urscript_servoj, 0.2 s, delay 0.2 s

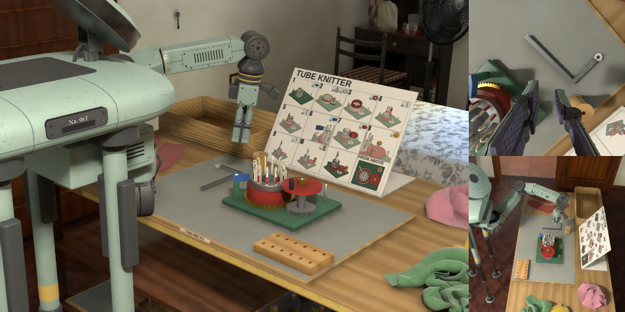R joints -60 118 82 89 63 105 12, 703 106 154, -10 10 -99, 71 71 0, 22. Torso joints 581. Base. Camera -648 -1124 763, 69 64 -34, 68 -73 1
servoj([-1.0404, 2.0585, 1.4234, 1.5616, 1.1058, 1.8392, 0.2016])
rq_move(208)
set_torso([0.581])
set_base([0.000, 0.000, 0.0000])

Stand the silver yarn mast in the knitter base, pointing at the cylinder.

servoj([-1.0697, 2.0187, 1.5887, 1.5240, 1.0649, 1.7295, -0.3627])
